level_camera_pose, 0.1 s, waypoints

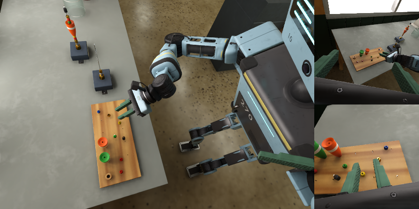R -55 607 273, -76 56 -32, -39 0 92, 28. L 218 265 -5, -85 44 30, 33 1 94, 110. Base. Camera 680, 14 87 47, 99 -15 0
R486652318424556468461500592028 L555566249415544530533501594110 B500500500

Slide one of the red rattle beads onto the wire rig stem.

R491654301427556461452500588028
